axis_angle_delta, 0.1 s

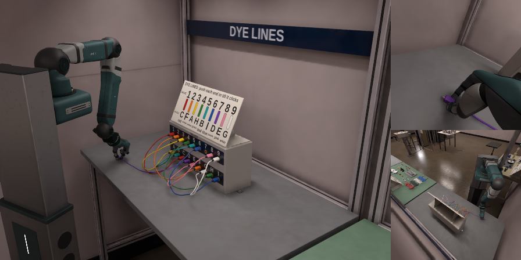R 442 78 15, 10 32 -94, 96 -29 0, 3, tips 16 33 124, 16 59 126, 6 44 70. Base. Camera -794 -1073 737, 81 47 -34, 50 -87 -1

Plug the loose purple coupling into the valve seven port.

position: 0.0 0.1 -0.1; rotation: 0.65 -0.30 -0.70 2.9; gripper: 0.0; thumb: 0.0 0.5 -0.1; index: 0.1 -0.5 -0.1; middle: 0.0 0.0 -0.2
